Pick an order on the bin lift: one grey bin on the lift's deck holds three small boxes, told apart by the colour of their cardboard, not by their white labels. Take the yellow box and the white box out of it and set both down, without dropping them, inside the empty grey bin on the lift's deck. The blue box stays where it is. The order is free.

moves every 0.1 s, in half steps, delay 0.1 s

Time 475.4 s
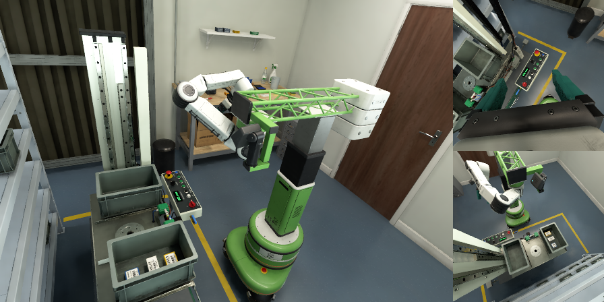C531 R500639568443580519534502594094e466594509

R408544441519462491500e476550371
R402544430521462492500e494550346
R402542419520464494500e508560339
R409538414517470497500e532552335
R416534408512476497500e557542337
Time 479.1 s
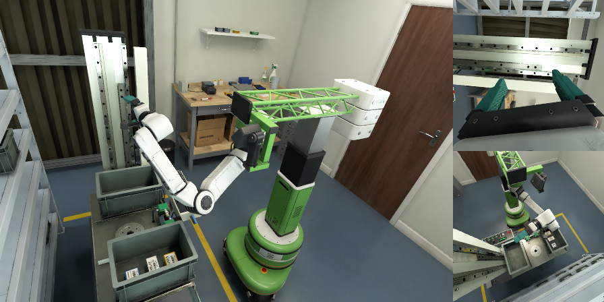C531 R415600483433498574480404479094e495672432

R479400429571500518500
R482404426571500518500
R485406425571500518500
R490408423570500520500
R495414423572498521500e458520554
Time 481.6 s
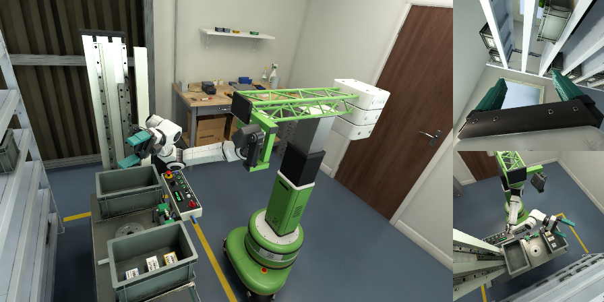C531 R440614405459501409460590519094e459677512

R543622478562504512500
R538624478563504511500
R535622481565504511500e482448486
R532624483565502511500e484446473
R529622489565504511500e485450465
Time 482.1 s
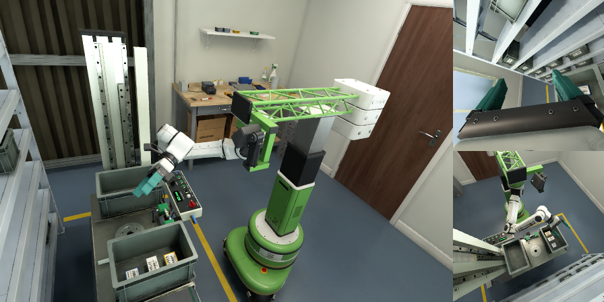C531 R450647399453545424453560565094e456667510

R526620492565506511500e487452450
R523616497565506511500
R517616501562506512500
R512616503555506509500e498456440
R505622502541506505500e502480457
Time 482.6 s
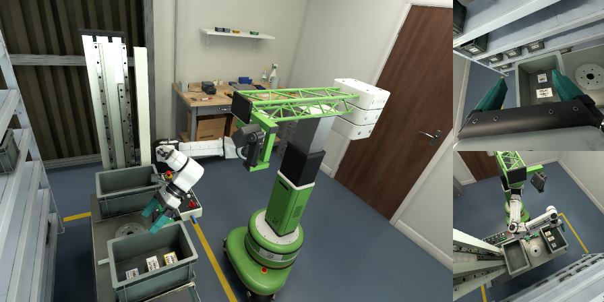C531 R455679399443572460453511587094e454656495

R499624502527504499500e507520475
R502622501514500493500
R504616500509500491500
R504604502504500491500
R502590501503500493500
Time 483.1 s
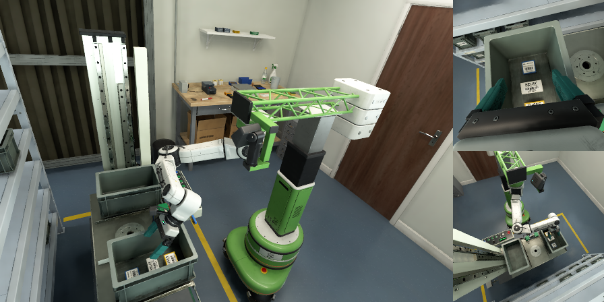C531 R455710399446580473454500589094e456666492

R502572501502500495500
R502552501502500495500
R502532501
R502518501
hold
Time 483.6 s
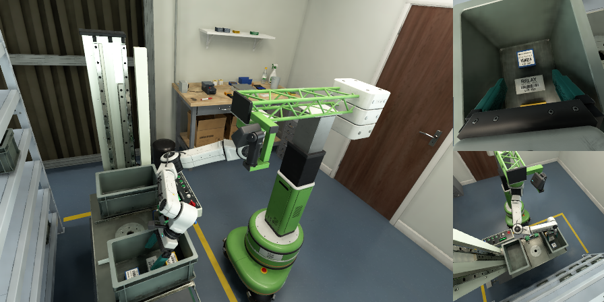C531 R456723399449582474454500589094e458673493

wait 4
R500498500
hold
hold
R500510500501500498500
R502522501
R503540499502498495500
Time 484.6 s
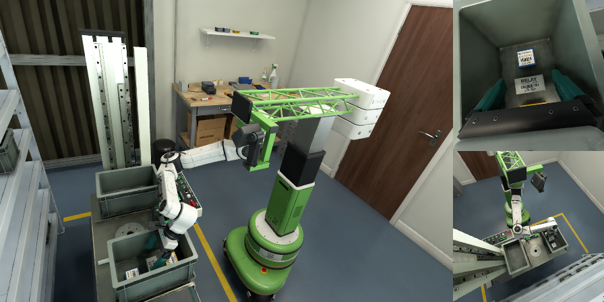C531 R456724399450582474454500589094e459674493

R503554499503498493500
R502554501502500495500
R502542501
R502528501
R500516500
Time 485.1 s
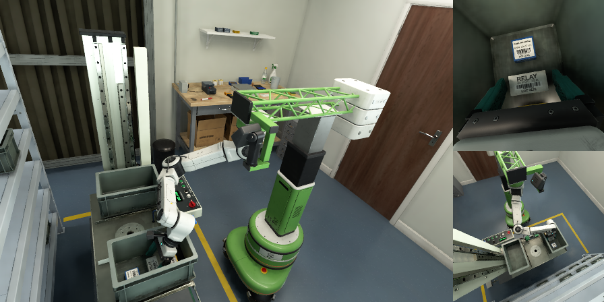C531 R456736399453585475454500589094e461680493

R500506500
hold
hold
R500500500501500498460
R500500500501500498460
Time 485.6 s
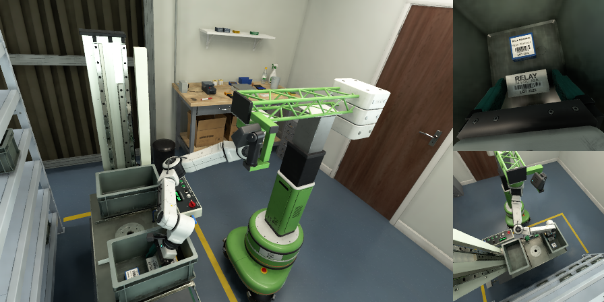C531 R456738399453585476454500589094e461680493

R500500500500500500460
hold
hold
hold
R502498501500500500460
R502498501500500500460
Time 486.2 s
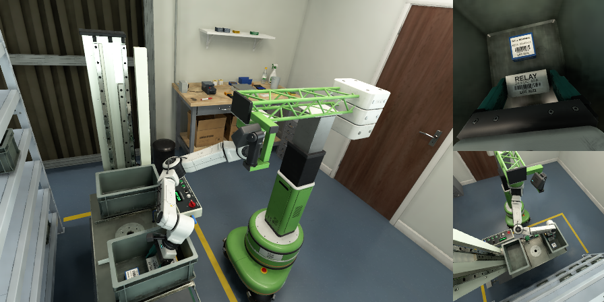C531 R456738399453585476454500589079e461680493

R500500500500500500490
R500500500500500500490
R500500500500500500490
R500500500500500500490
hold
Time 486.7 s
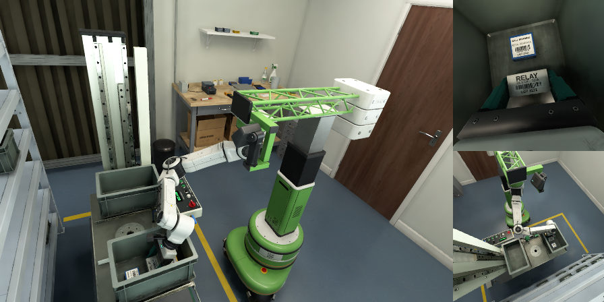C531 R456738399453585475454500589077e461680493

hold
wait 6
R500490500
R500474500
R500448500499500502500
R500426500497498503500
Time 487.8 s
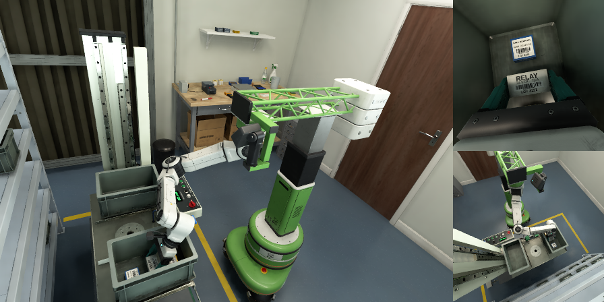C531 R456732399453585475454500589077e460678493

R498402499493498506500
R498390499490496507500
R495390502490496509500
R490402509491498509500
R485432513495500506500
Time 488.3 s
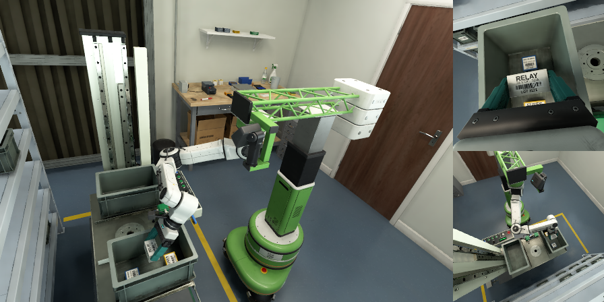C531 R455706400449579468451504587077e456666496

R485460515496500505500
R491484511
hold
hold
R493492506499500502500
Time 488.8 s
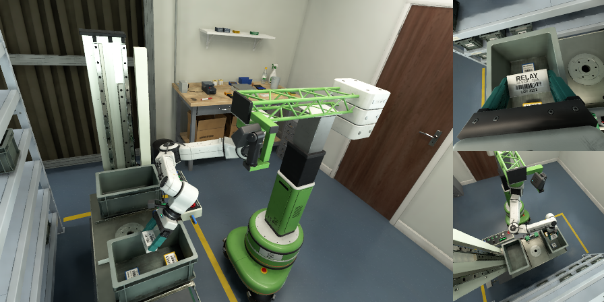C531 R453701402447578466451505587077e455663499

R484482517
R468470536498502505500
R457464553497502507500
R442462571497504507500
R432466579499506508500
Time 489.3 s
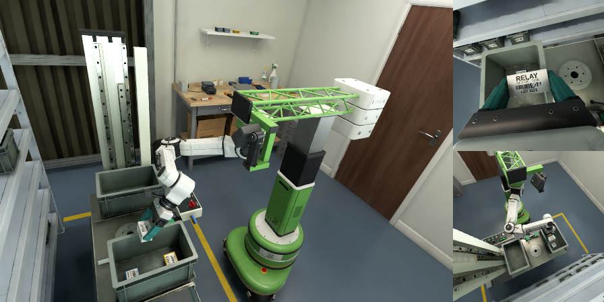C531 R443694413443574465452504588077e454660512

R427472586500508509500
R426478587501510507500
R427484590502510505500
R428488588502510505500
R427492590505510504500
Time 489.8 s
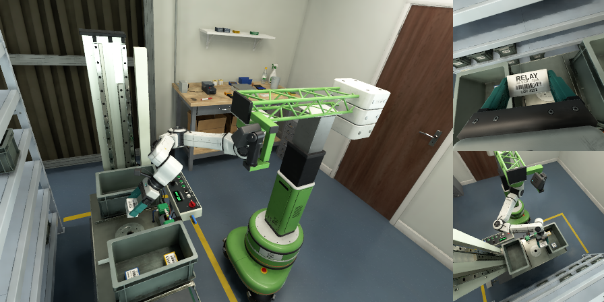C531 R424689435436571471460501591077e459657535

R425496589505510502500e524488568
R425500589504510502500e526488564
R427506590504508502500e530498561
R429510591504508500500
R430514589505508498500
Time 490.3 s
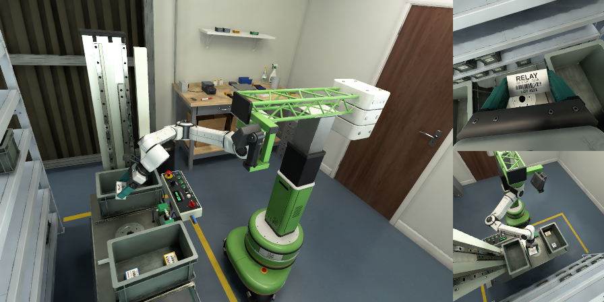C531 R405689459433571479467496594077e466656551

R430520587504508495500
R430526587505506494500
R434536584504506491500
R438544580502504490500
R447556569502502490500
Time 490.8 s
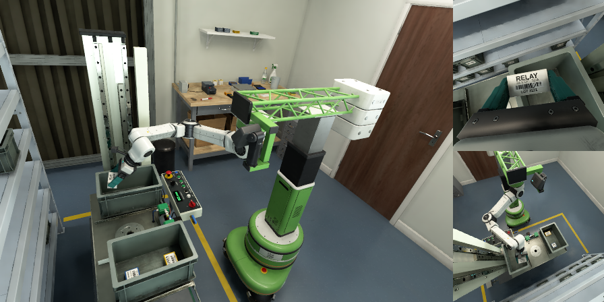C531 R387698482437577486472495596077e471658558

R461568553500500489500
R479584528500500489500
R492594512500498489500
R502594501500496489500
R503586499498498490500
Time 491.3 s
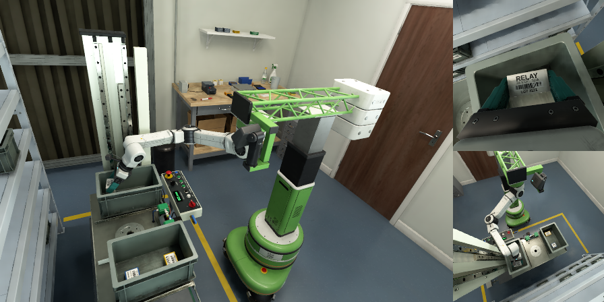C531 R381720489446583485470497595077e472668556

R503574499499498493500
R502564501500498496500
R502550501
R502538501
R501526498
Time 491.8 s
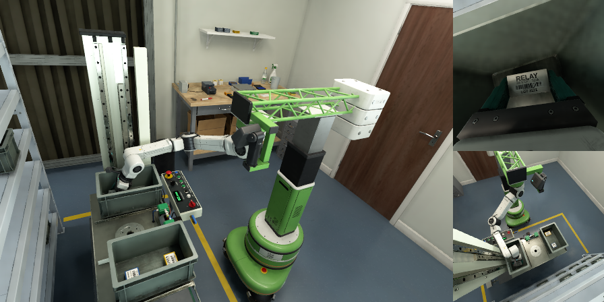C531 R382736489449585484469499595077e473676553

R500514500500500500514
R500506500500500500512
hold
hold
hold
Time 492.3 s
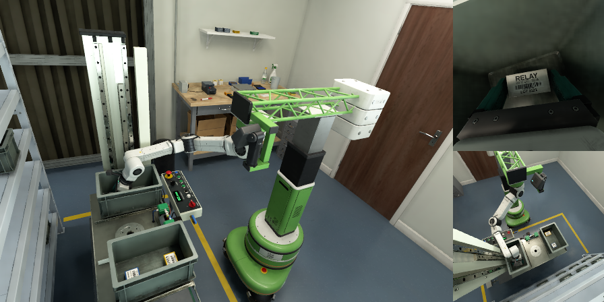C531 R382738489449585484469499595089e473677552

hold
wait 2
R502486501
R502470501
R500442500499502502500
R497418501500502504500
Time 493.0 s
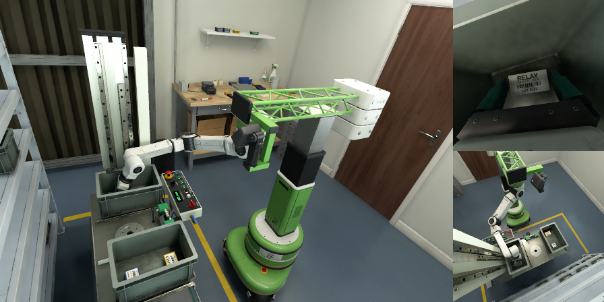C531 R382732489449584484470499595089e473674554

R497396501502504510500
R498386499503504512500
R508392493502504514500
R519404482502504514500
R539420463502504514500
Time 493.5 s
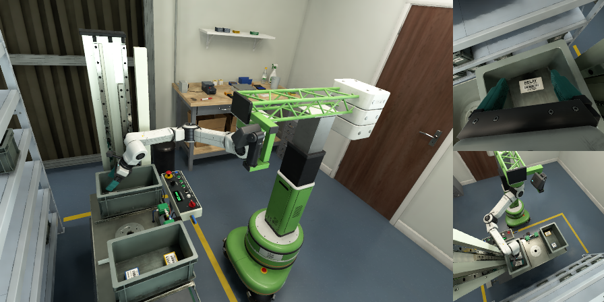C531 R383705487439578488473494596089e472661558

R558432443501500513505
R573448430500498511500
R579460426498496510500
R582470420497494507500
R584476419496492505500
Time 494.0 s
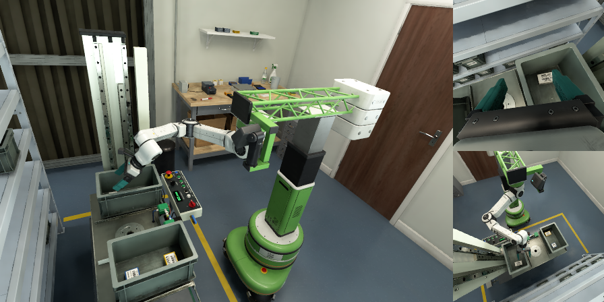C531 R402692470432571486472493596094e469656556

R585482418496492500500
R587486418495490498500
R588492416494488495500
R588498416493486492500
R589502417494484489500
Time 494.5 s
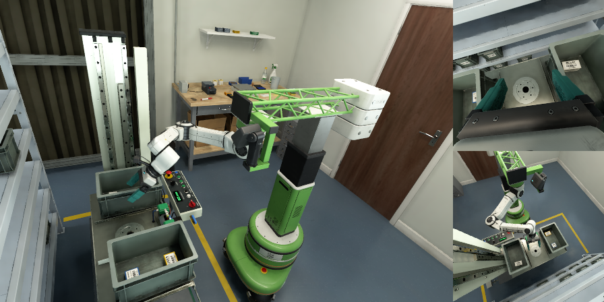C531 R424689448435572475463498593094e463656545

R589504417494484484500
R591508418496484480500
R591514418497486477500
R592520421501488474500
R592526423504488471500
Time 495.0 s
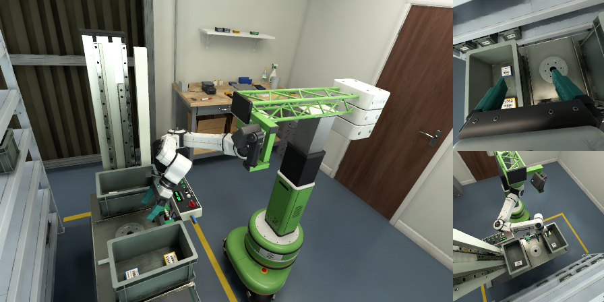C531 R449692426453581466452509587094e456660525

R590532426510492467500
R586540429515496465500
R580552439521498468500
R568562451525500469500
R546576470527502473500
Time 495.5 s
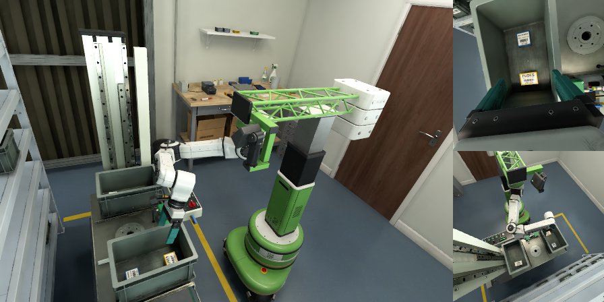C531 R470704409480596478452510587094e455664499

R527588488528504477500
R513590499523504482500
R505584502516502488500
R503562503510500493500
R501538503
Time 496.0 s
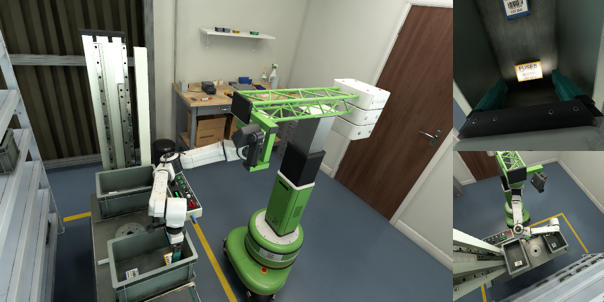C531 R474725408494600497455500589094e459673490

R500516500
hold
hold
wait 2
R500508500
R500520500501500498500
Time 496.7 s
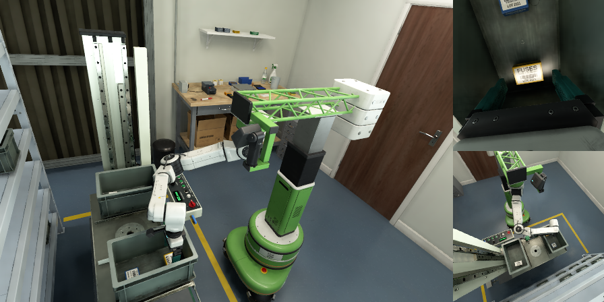C531 R474728408494600497455500589094e459674491

R499536502502498495500
R500544500505498494500
R502544501
R502538501501500498500
R499524502
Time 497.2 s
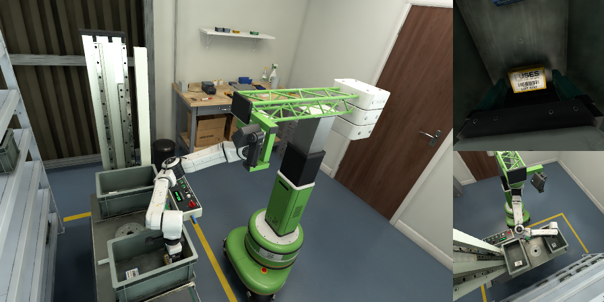C531 R474738408498600499454500589094e461679490

R500514500
hold
R500502500
hold
R500500500500500500460
R502500501500500500460
R502500501500500500460
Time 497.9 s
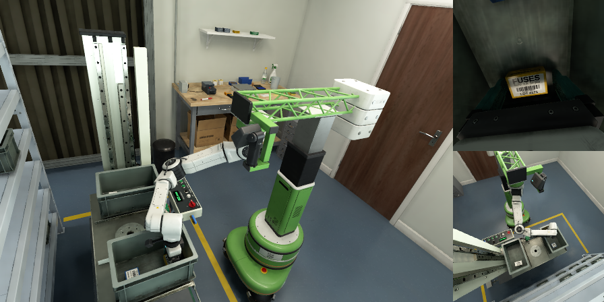C531 R474740408498600499454500589094e461680490

hold
R500498500500500500460
R500498500500500500460
R500498500500500500460
R500500500500500500490
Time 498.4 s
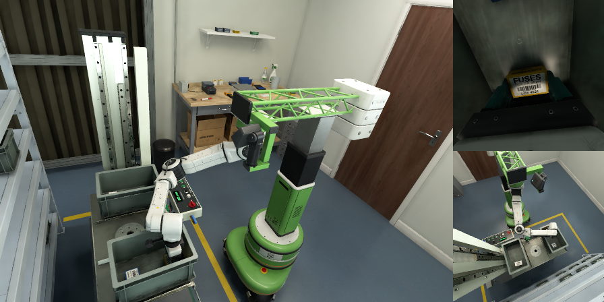C531 R474740408498600499454500589069e461680490

R500500500500500500490
R500500500500500500490
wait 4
R500488500
R500474500
R500448500497500501500
R501428498494500504500
R497406497484500511500
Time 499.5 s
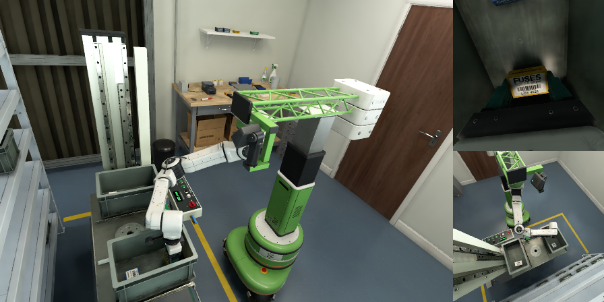C531 R474733408497600498454501589069e459676491

R496398494475498517500e484466530
R494398495468498518500
R489408500467496520500
R481422513471496522500
R477434527475496522500
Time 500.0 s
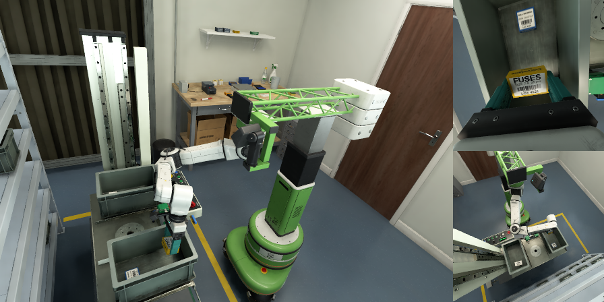C531 R472708408482595473451515586069e456667502

R478454530481496518500
R483472523488498512500
R491488511
R496496505
hold
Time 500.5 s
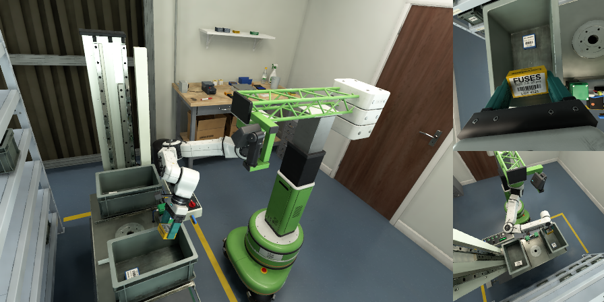C531 R468699413472588462447519583069e456666511

hold
hold
R495494506498500504500
R487488518496500509500
R474478539491500516500
R460470559490502522500
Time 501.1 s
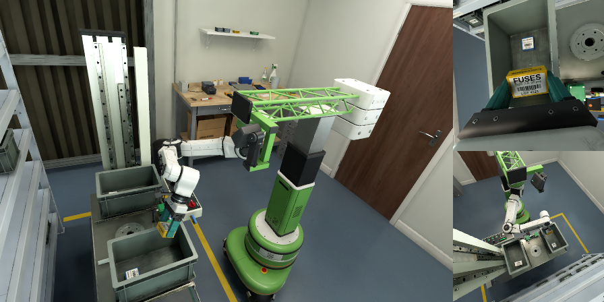C531 R465698416469586460446519582069e456665517

R448466577492504527500
R442470590496508529500
R439476598501512527500
R438480599506514525500
R438486599511516520500
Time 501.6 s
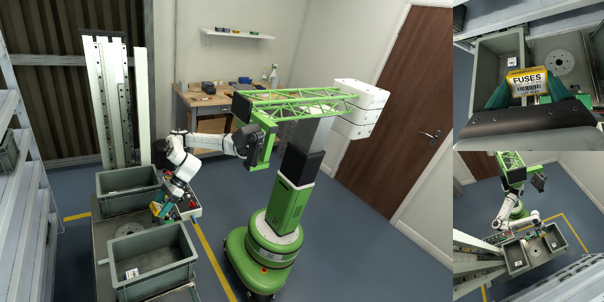C531 R451691438447574460448509585069e463660543

R439490602514520517500
R439494602517520512500
R441500603518520508500
R443506604521520503500
R445510603521518498500
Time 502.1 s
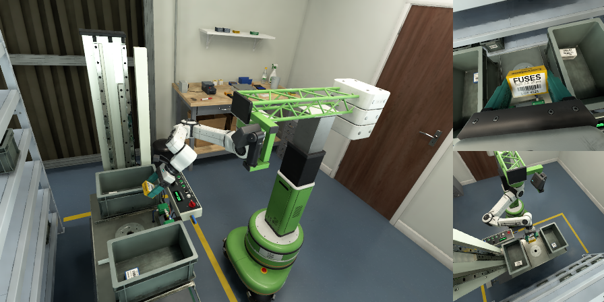C531 R435689465433571480463491593069e472654560

R444514602520514494500e535470549
R446522601520510489500
R450530598519508482500
R454540593516504474500
R461552583514500469500
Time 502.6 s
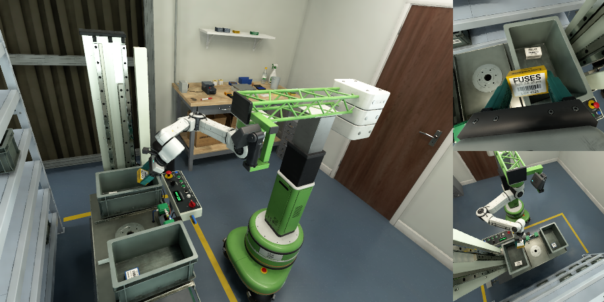C531 R421695491440580501471478593069e481649571

R468562571509498465500
R482572545504496462500
R497578523499494462500
R504578506497494463500
R508578501496496465500
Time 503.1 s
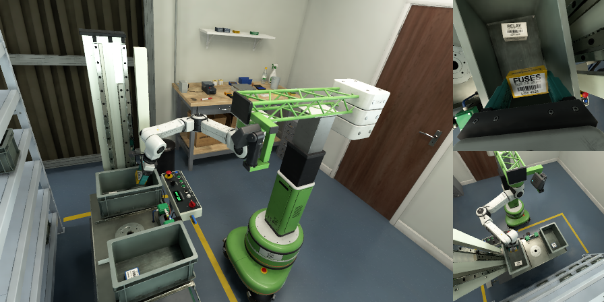C531 R416714504469595503461484591069e480655570

R510576498497496468500
R508572497497496472500
R507566499497498477500
R504558500498500484500
R502548501500500491500
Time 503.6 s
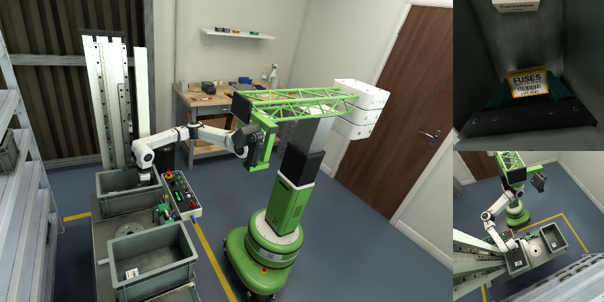C531 R418733504495600500456498590069e477665563

R503538499500500496500
R502524501
R500514500500500500515
R500506500
hold
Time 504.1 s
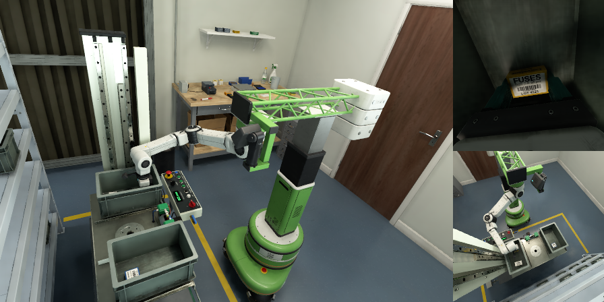C531 R418740504498600499456500590069e477668562

hold
R500502500
hold
hold
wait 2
R500488500
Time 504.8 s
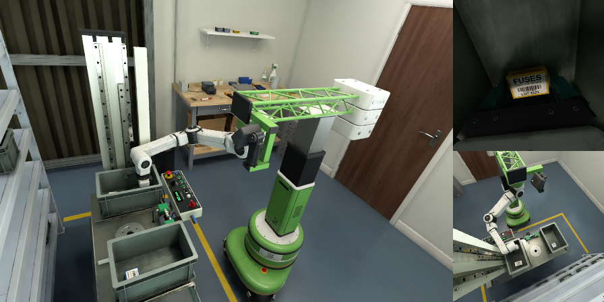C531 R418741504498600499456500590084e477668562

R500474500
R500452500e499482506
R500432500
R499412502499500506500
R497400501501502513500
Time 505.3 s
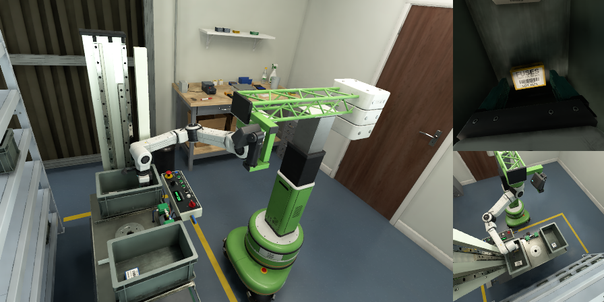C531 R418729504497600499456499590084e477661564

R496400500503502523500
R494408499503502532500
R495418498503504537500
R499426493503504537510e517464521
R505434485502504534500e514472517
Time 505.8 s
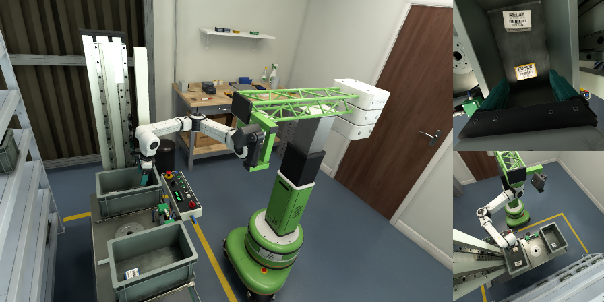C531 R416705504471596502460486591084e481648571

R511440481500506535500
R517444472499506537500
R524450467498506534500
R531456461493504530500
R532464462492502523500
